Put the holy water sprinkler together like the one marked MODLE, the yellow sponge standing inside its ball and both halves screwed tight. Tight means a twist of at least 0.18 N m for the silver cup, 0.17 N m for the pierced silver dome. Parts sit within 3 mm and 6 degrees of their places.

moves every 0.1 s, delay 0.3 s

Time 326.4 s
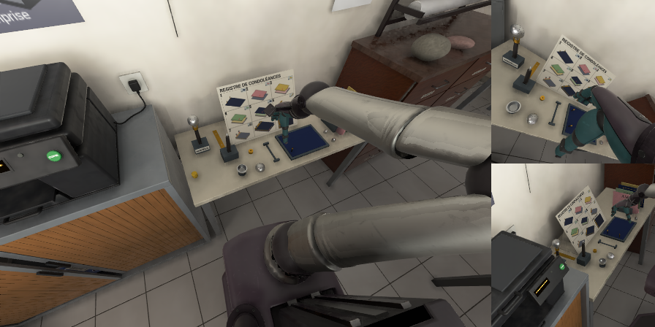C555 R529618370500600500476500597096t515488623i521606624m504606625r487607622l472604602e564532267

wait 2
Ri501500500r500489501l500498501
Ri502500500m501500500r500458494l502476507
Ri502500500m502500500r502437467l506446496
Rm502500500r503449447l507439468
Rr502477457l505462455
Rl501489465
Rr500500496l500500486
Rt500501500i501499500m500499500r500501495l500501494
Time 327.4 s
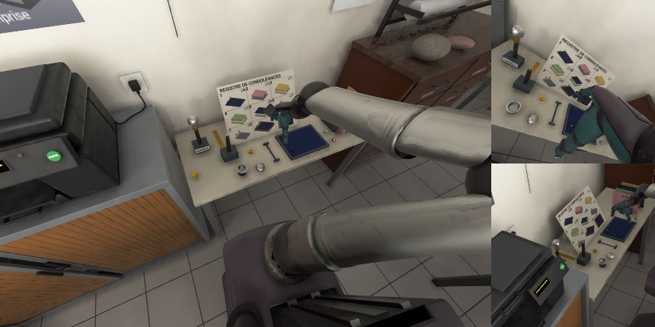C555 R529618370500600500476500597096t515488623i523606624m506606625r490540580l478541586e564532267

R499502501500499500500t500512501i500485501m500488500
R497506503500497500500i500485501
R493511507500494500500t500514501i500487500m500488500
R489517512500490500500t500512500i500489500m500488500
R486524517500487500500t500513500i500490500m500488500
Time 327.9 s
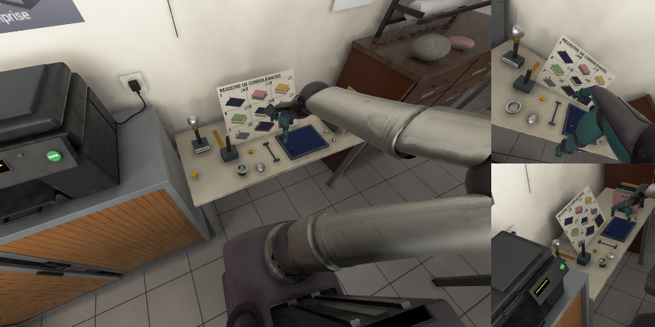C555 R529618371500600500476500597088t515495624i523596626m506599625r490540567l478539560e564532268

R483531521500485500500t500506500i500495500m500489500
R481533524501483500500t500505500i500497500m500495500
R479533525501482500500t500503500i500498500m500499500l501500499
R479532524501482500500t501514499i500492500m500495499r500500498l501500498
R480533523500483500500t500504500i500497500m500497500r500500499l500500499
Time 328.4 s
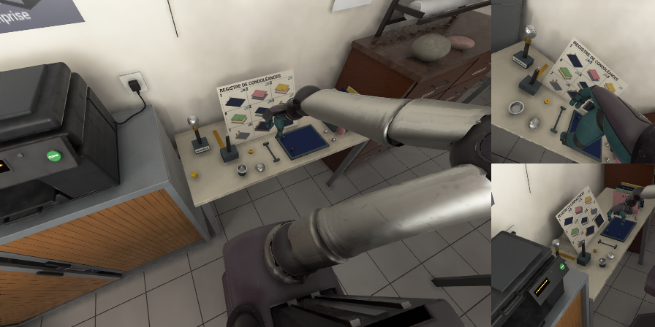C555 R524628378500600499459501591055t515511624i523581625m506582625r490540566l478539560e572538284

R481533522500483500500t500498500i500501500m500499500r500500501
R481533522500483500500m500502500r500500501l500500501
R480533523501482500500
R479533524501482500500
R480535522501482500500e509553542
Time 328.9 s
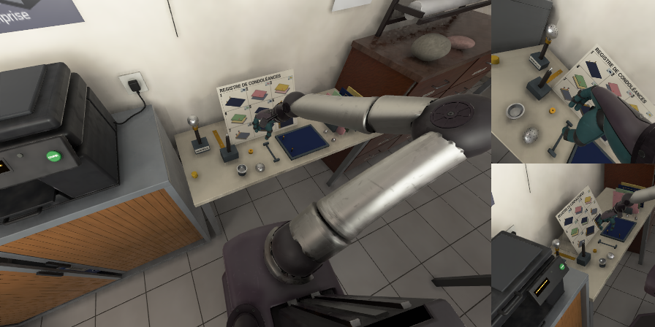C556 R516646388500600499434501575047t515516624i523578625m506579625r490540566l478539559e585557309

R483537517501483500500
R488540512500483500500
R492541508500482500500
R495539505500483501500
R498535503501485501500
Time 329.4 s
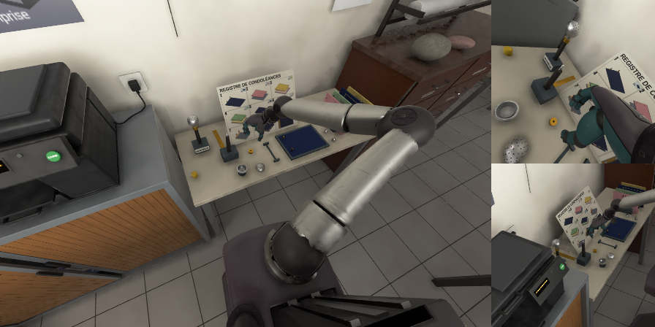C556 R507662398501600500416501554051t515514624i523579625m506580625r490540566l478539560e588579327

R499528501501488500500
R499522500501491500500
R499514499
R500506499500498500500
hold
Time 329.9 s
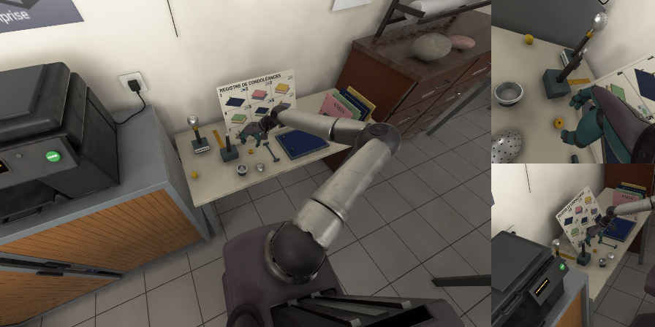C556 R505678400500600500406500533051t515514624i523579625m506580625r490540566l478539560e589597333

hold
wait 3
R500498499
hold
hold
hold
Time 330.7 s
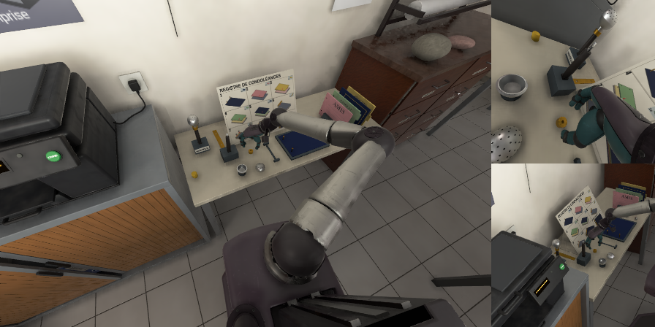C556 R505680400500600500405500530051t515514624i523579625m506580625r490540566l478539560e589598334

hold
R500500499
R500501499
R501503499
R501505499
R501506499
R501506499
R501506498
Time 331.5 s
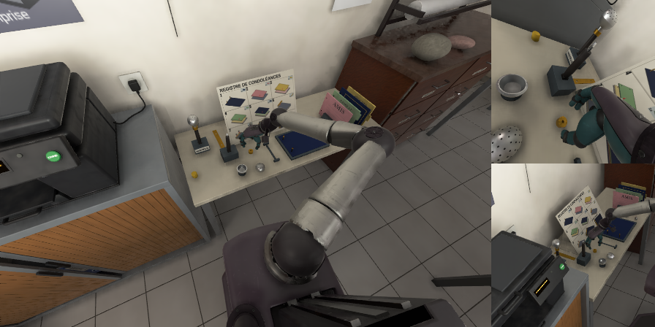C556 R505681400500600500405500530051t515514624i523579625m506580625r490540566l478539560e589599334

R502506498e502508500
R502506498
R501506498
R500506499
R500506499
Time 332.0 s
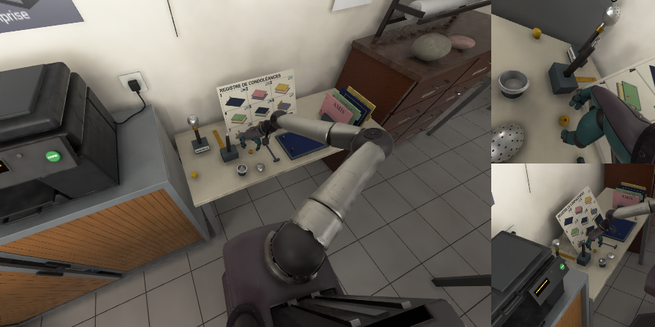C556 R506684400500600500405500530051t515514624i523579625m506580625r490540566l478539560e590601334

R500506499
R500506499
R500506499
R499505499
R499504499
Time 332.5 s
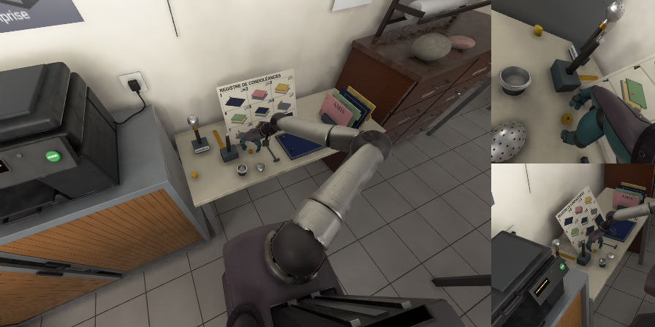C556 R506687399500600500405500530051t515514624i523579625m506580625r490540566l478539560e590603334

hold
R500501499
hold
hold
hold
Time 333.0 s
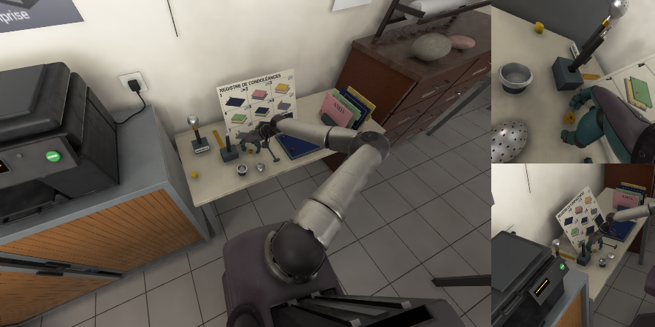C556 R506689399500600500405500530051t515514624i523579625m506580625r490540566l478539560e589604335

Rt500506500i500495500m500496500
hold
Rt500506500i500495500m500496500
Rt500504500i500495500m500496500
Rt500504500i500495500m500496500
Rt500504500i500495500m500496500
Rt500504500i500495500m500496500
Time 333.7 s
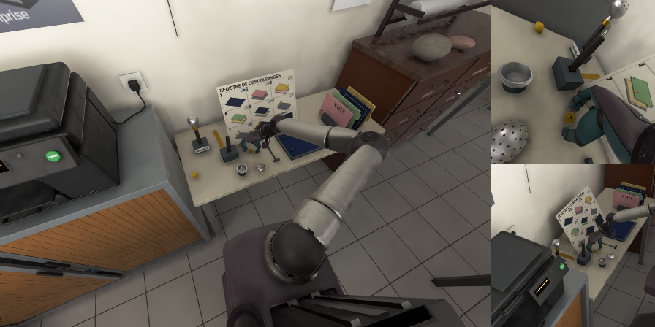C556 R506689399500600500405500530040t515520624i523574625m506576625r490540566l478539560e589604335

Rt500504500i500495500m500496500
Rt500504500i500495500m500496500
Rt500504500i500495500m500496500
Rt500505500i500495500m500496500
Rt500505500i500494500m500496500
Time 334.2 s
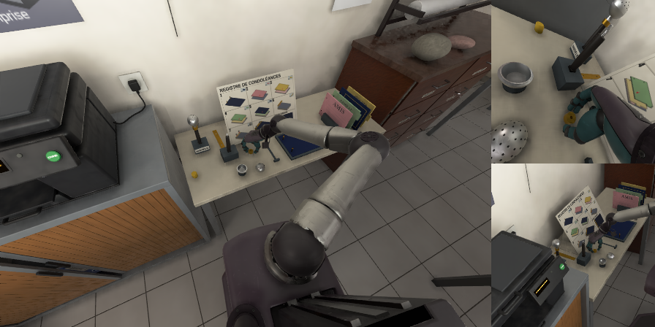C556 R506689399500600500405500530027t515525624i523566625m506569625r490540566l478539560e589604335

Rt499505500i500494500m500496500
Rt499500500i500499500m500496501
Rt500505498i499496498m500499499
Rt502514496i499493498m500496498r500500498l500500498
Rt502520494i499491497m500494497r500500497l501500497
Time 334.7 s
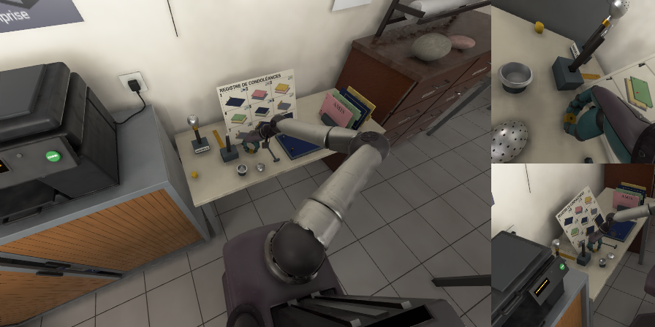C556 R506689399500600500405500530017t515529625i524560626m506564625r490540566l478539560e589604335

Rt502515496i499493498m500494498
Ri498492497m500493497r500500497l501501497
Rr500500497
Rl500500498
Rr500500497l500500498
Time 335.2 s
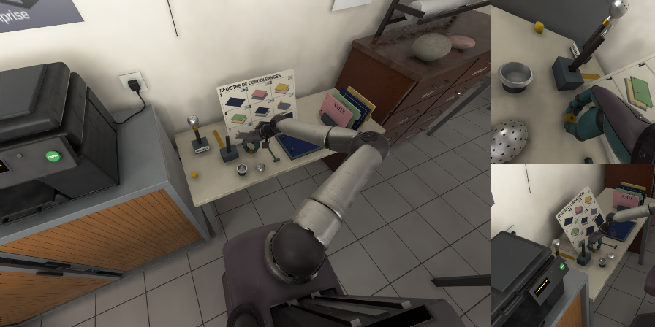C556 R506689399500600500405500530015t515531624i524559626m506564625r490540563l479539557e589604335

hold
Rr500501497l500501498
hold
hold
R500495499r500501498l500501498
R499489500
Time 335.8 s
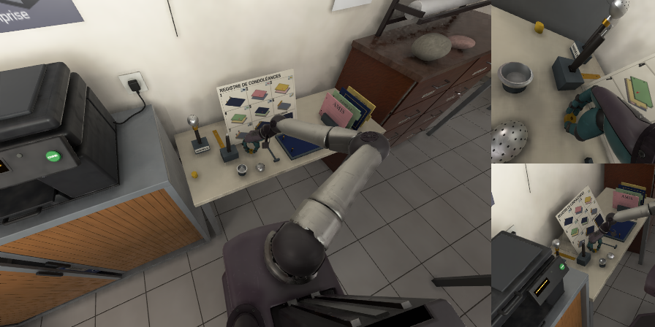C556 R506689399500600500405500530015t515531624i524559626m506563625r490541558l478541552e589604335

R499480500
R499473500t503514496r499502499
R500466499
R500460499
R500457499e502480492
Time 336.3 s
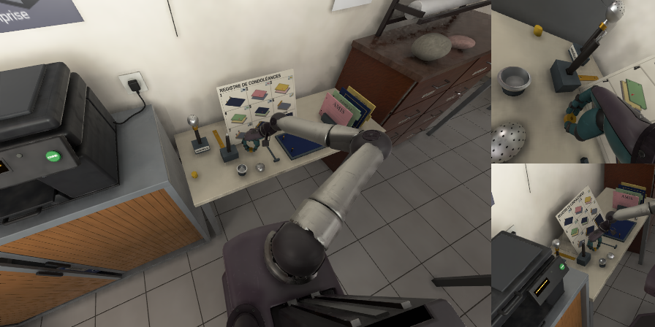C556 R506684400500600500405500530015t515531624i524559626m506563625r490542556l478542551e589600334

R500456498500499500500
R501456498
R501457498
R500458498
R498458498
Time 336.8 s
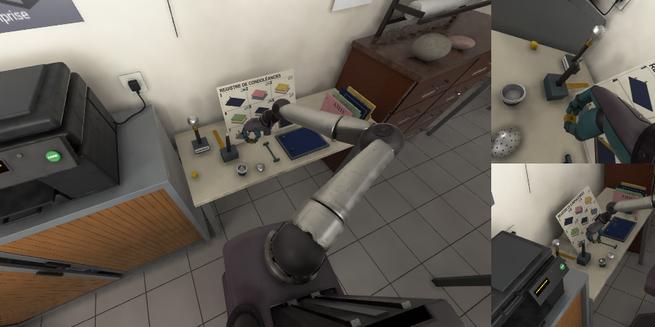C556 R506665399500600500404500529015t516531624i524559626m506563625r489543556l478542551e590591330

R496456498e496482495
R493456497e495483496
R484460495
R476467493
R467478490
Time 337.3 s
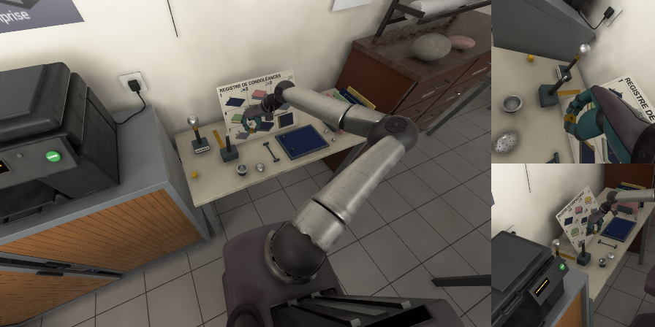C556 R505647399500600500404500529015t516531624i524559626m506563625r489543556l478542551e589582327

R462486488
R459494488
R459499488
R462503491
R468505494e482498512
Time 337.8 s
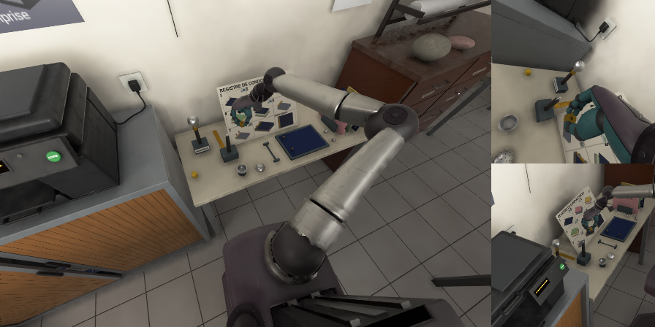C556 R492637395500600500404500529015t516531624i524559626m506563625r489543556l478542551e582574329

R478507496e488502510
R487509497
R494507497
Rt501515496m500494498
hold
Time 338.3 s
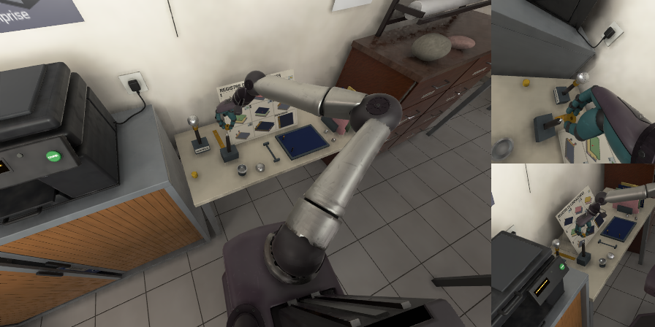C555 R478636393500600500405500532015t516531624i524559626m506563625r489543556l478542551e572569331

hold
hold
R501500500
R501501500
R502503500
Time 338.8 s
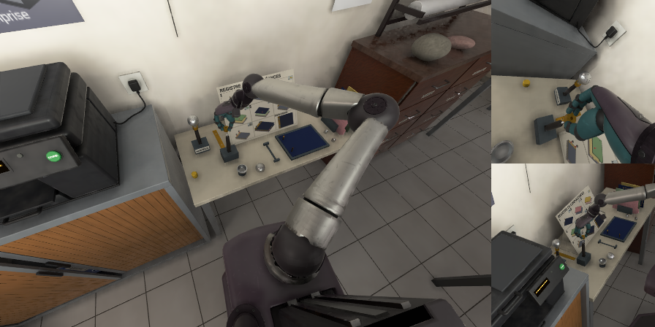C556 R478641391500600500404500529015t515531625i524559626m506563625r489543556l478542551e574573333

R501504500
R501505500
R499506499
R499507499
R500507499
R501506499
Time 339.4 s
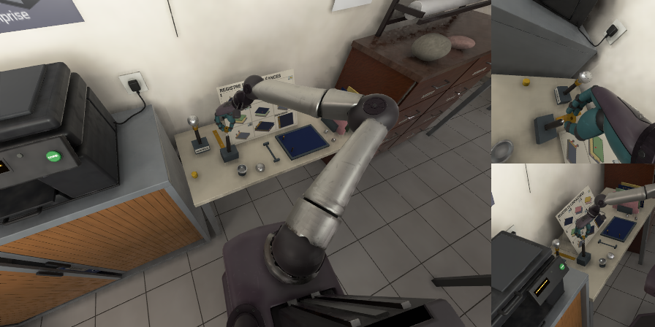C556 R478643392500600500404500529015t515531625i524559626m506563625r489543556l478542551e575574334

R501505499
R501504499
R500503500
hold
hold
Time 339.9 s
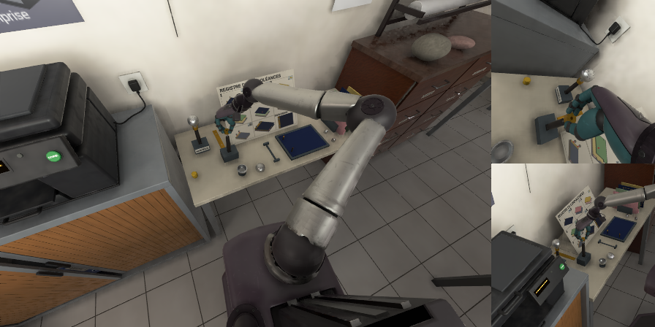C556 R478646392500600500404500529015t515531625i524559626m506563625r489543556l478542551e575575335

R501499499
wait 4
R500499498
hold
R500500498
R500501499
R500502499
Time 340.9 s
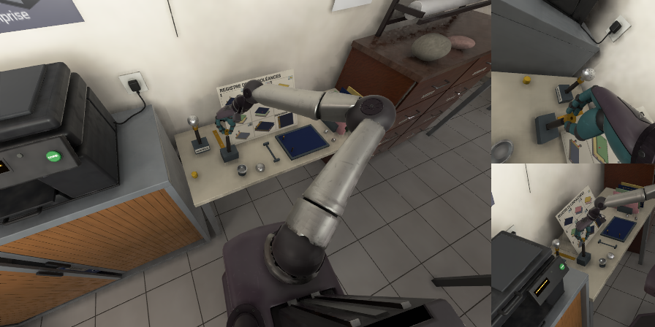C556 R478647392500600500404500529015t515531625i524559626m506563625r489543556l478542551e575575335

hold
R500501499
R500501499t503514495
hold
R500501499
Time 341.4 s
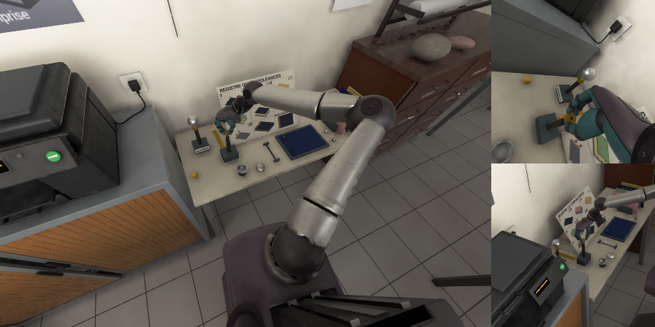C556 R478647392500600500404500529015t515531625i524559626m506563625r489543556l478542551e575575335

R500501499
R501502499
R501502499
R501502499
R500502499
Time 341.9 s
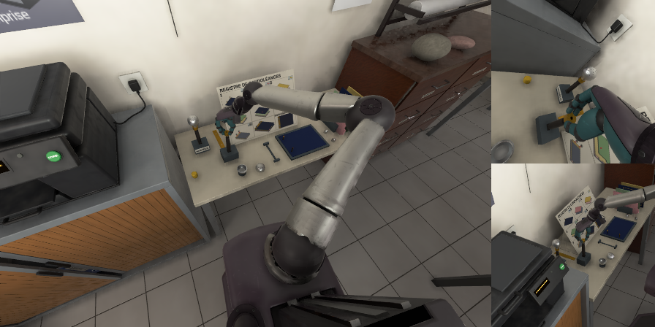C556 R478648392500600500404500529015t516531624i524559626m506563625r489543556l478542551e574575335

R500503499t502515496m499493497
R500503499t502516495
R500502499
R500502499
R500502499t501516495
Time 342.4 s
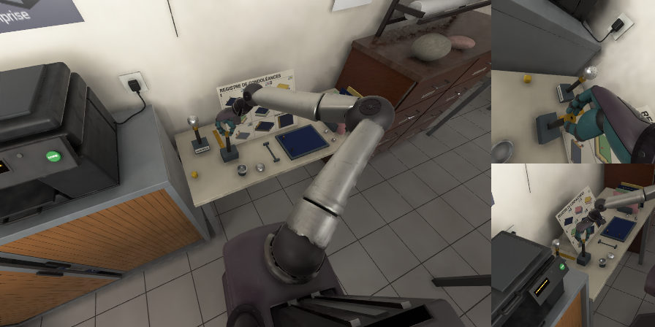C556 R478649392500600500404500529015t516531624i524559626m506563625r489543556l478542551e574576335

R500502499
R500502499
R500503499
R500503500
R500503500
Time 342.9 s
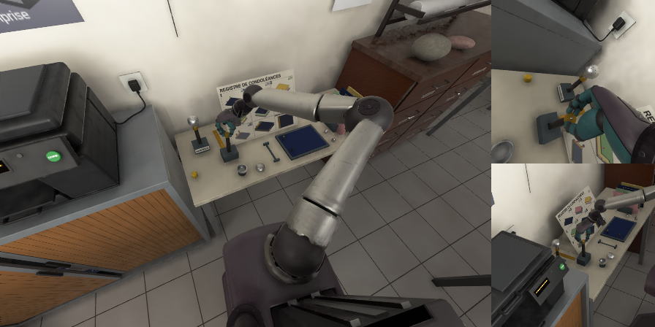C556 R478651392500600500404500529015t516531624i524559626m505563625r489543556l478542551e574576336

R500502500
R500502499
hold
hold
hold
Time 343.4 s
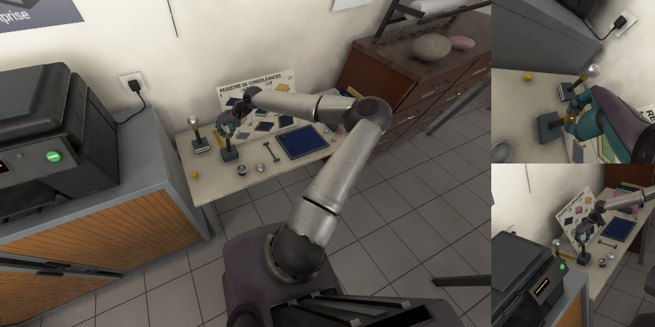C556 R478652392500600500404500529015t516531624i524559626m505563625r489543556l478542551e574577336

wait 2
R501500499
R501501499
R500501499
hold
R500501499t501518495i499491497m500492497
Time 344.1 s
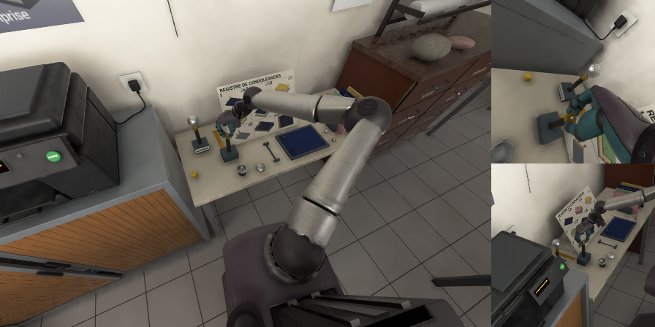C556 R478653392500600500404500529015t516531624i524559626m505563625r489543556l478542551e574577336

R500501498t501520493i498490496m500491496
R500502498
R500499499
Rt502519494
hold
hold
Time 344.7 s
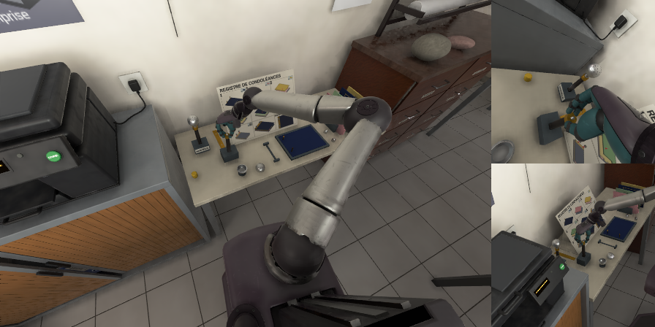C556 R478653392500600500404500529014t515532624i523559625m505563624r489543556l478542551e574577336

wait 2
Rt501511497i499494498m500495498
Rt500501500i500499500m500499500
Rt500498500i500502500m500502500
Rt500496500i500504500m500504500
Rt500492500i500512500m500510500r500499502l500499501
Rt500491500i500512500m500510500r500498504l500499504
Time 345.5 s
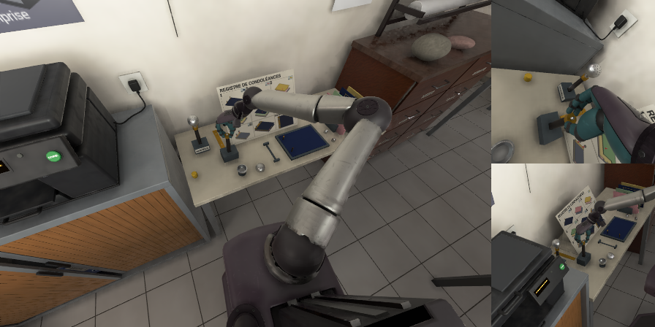C556 R478652392500600500404500529017t515530625i524560626m505564625r489543556l478542551e574577336

Rt500494500m501505501r501497505l501498506
Ri500503500r500499506l501500504
Rr500500503l500500502
Rm500499500r500500502l500500502
Rr500500502
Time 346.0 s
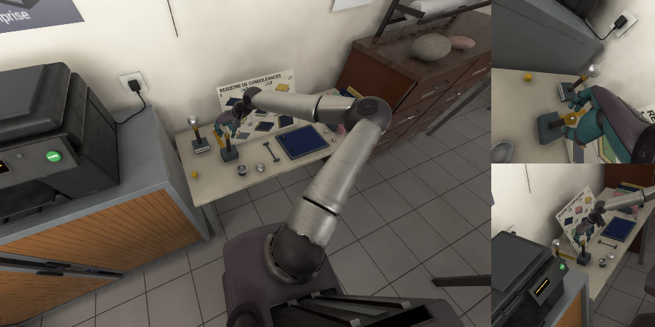C556 R478653392500600500404500529037t515521624i524573625m506574626r490540561l478540556e574577336

hold
Rr500500502l500500501
Rr500500502
Rl501500501
hold
R501497499t500490500i500510500m500510500
R501493499t500482500i500518500m500518500l500499501
R501485499
R501478498
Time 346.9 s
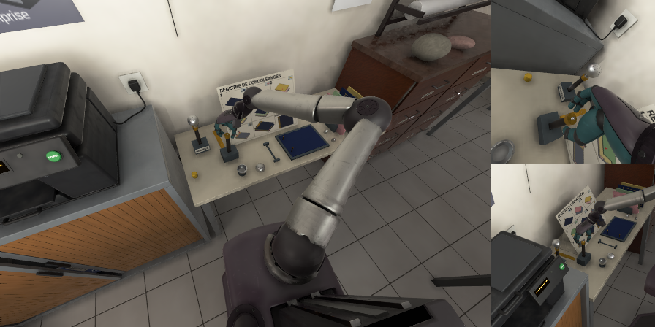C556 R478652392500600500404500529041t515519625i524575626m506575626r490540566l479540559e574577336

R505475493
R512479482
R519486472
R522493467
R523499466e524492472
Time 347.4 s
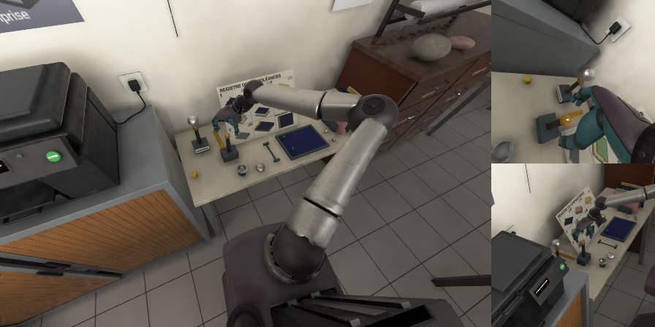C556 R480644390500600500404500529073t515502624i524591625m506591626r490540566l478539560e576573332

R522503465500500500500e523494472
R522507465e522496473
R521511466e520496474
R518517471e516500480
R514526479e511505490
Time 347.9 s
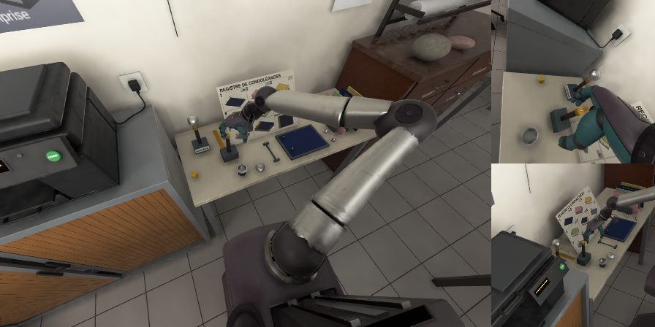C556 R490644375500600501404500530073t515502624i524591625m506591626r490540566l478539560e586568320

R509534487e506509501
R503539493e501511510
R501541497e497512516
R499541499e495513518
R500539500e495513518
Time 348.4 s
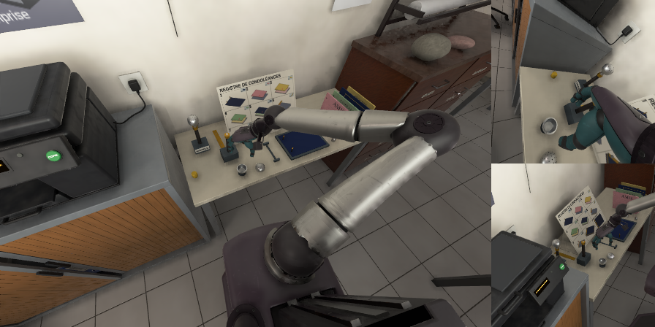C556 R496656367500600500404500530073t515502624i524591625m506591626r490540566l478539560e591570316

R499535500e495514517
R500528500
R500520499
R500513499
hold
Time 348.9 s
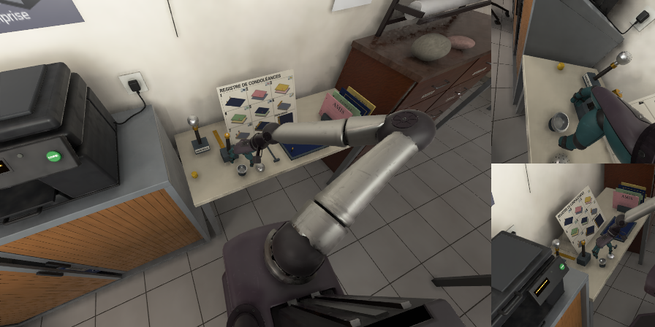C556 R496673367500600500404500529073t515502624i524591625m506591626r490540566l478539560e589576324

hold
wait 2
R500500500
R501502500
R501503500
R501505500
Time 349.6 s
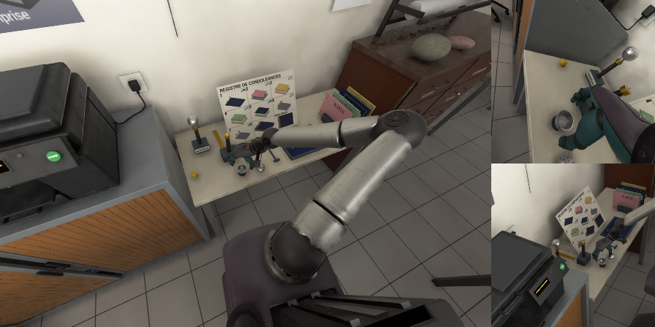C556 R496676367500600500404500529073t515502624i524591625m506591626r490540566l478539560e588577325

R501505500
R500506500
R500506500
R500506499
R501506499
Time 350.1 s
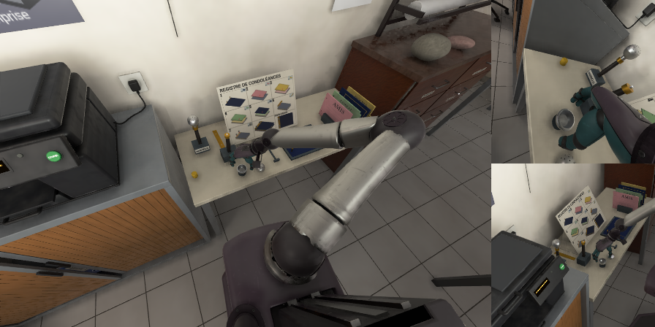C556 R496678368500600500404500530073t515502624i524591625m506591626r490540566l478539560e588578326

R501507499
R500507500
R500506500
R501506499
R501505499
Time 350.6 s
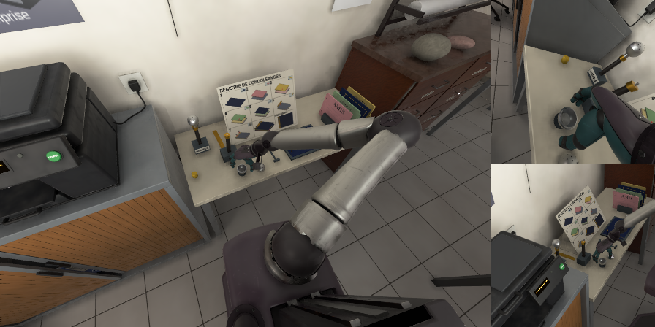C556 R496681368500600500404500529073t515502624i524591625m506591626r490540566l478539560e588580328

R500503499
R499501500
hold
hold
hold
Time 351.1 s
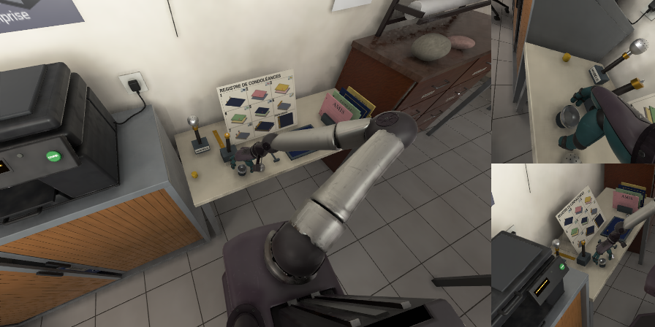C556 R496684368500600500404500529073t515502624i524591625m506591626r490540566l478539560e587581328

R499499499t500505500i500495500m500495500
R498499498
Rm500495500
Rt500504500i500495500m500495500
Rt500504500m500495500
Rt500504500i500495500m500495500
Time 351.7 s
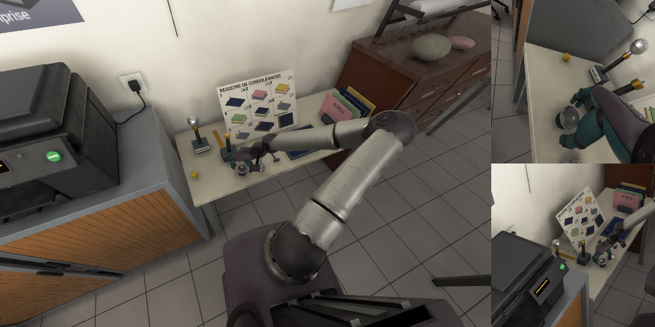C556 R496684368500600500404500529064t515507624i524586625m506586626r490540566l478539560e586580329

Rt500504500i500495500m500495500
Rt500504500i500495500m500495500
Rt500504500i500495500m500494500
Rt500504500i500495500m500494500
Rt500504500i500495500m500494500
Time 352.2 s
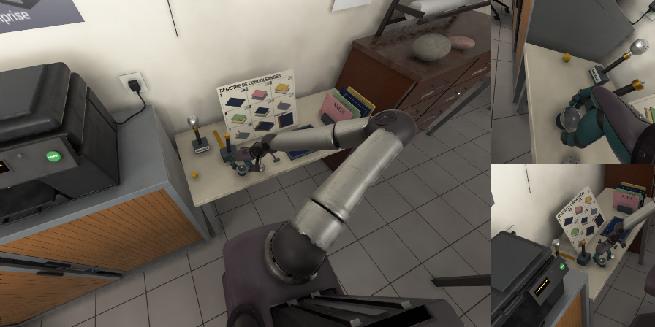C556 R496684368500600500404500529051t515512624i524579626m506578626r490540566l478539560e586580329

Rt500504500i500495500m500499500
Rt500499500i500495500
Rt501505499i500498499m500496498
Rt501515497i499494498m500491497r500500497l501501498
Rt502524495i499491497m500488496
Rt501524496i499489498m500488497r500500497l501500497
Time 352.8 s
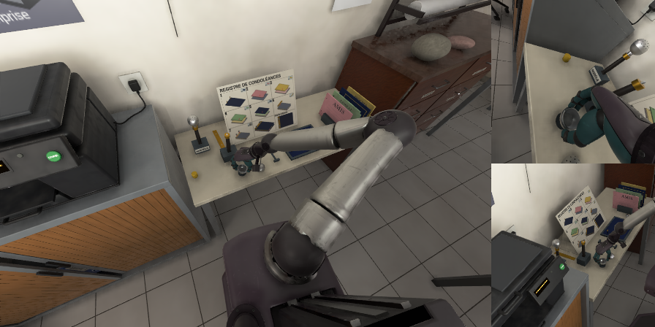C556 R496684368500600500404500529044t515514625i524572626m506574626r490540566l478539560e586580329

Rt501523495i499489498m500487496r500500497l500500498
Rl500500498
Rr500500497l500500498
Rr500500497l501501498
hold
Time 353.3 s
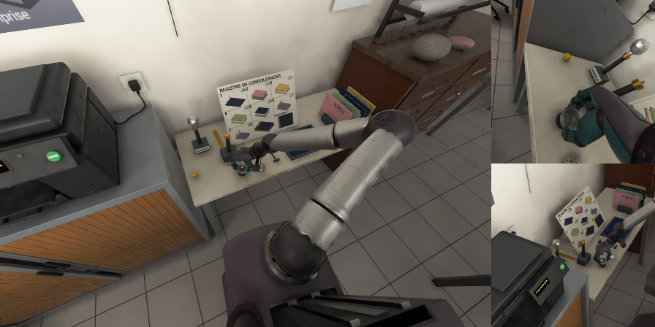C556 R496684368500600500404500529040t515517624i524572625m506573625r490540562l479540556e586580329

Ri498489498r500501497l500501498
hold
hold
R500498499r500501499l500501498
R500496499
R500493499
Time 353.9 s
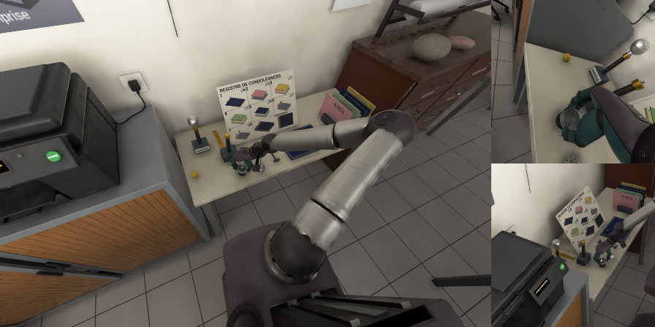C556 R496684368500600500404500529040t515517624i524572625m507573625r490541557l478541553e586580329

R500491499r499501499
R500489499
R499487499
R500486499
R501484500
